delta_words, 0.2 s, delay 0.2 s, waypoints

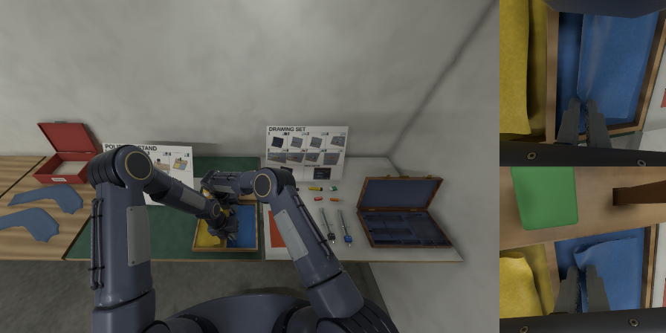R -72 776 485, 34 94 0, 94 -34 0, 8. L -69 775 356, 34 94 0, 94 -34 0, 7. Base. Camera 812, 0 71 71, 100 0 0

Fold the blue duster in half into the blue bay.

R left 1 down 2 tipaway 0 close 1 L left 3 down 2 tipaway 0 close 1 B500500500
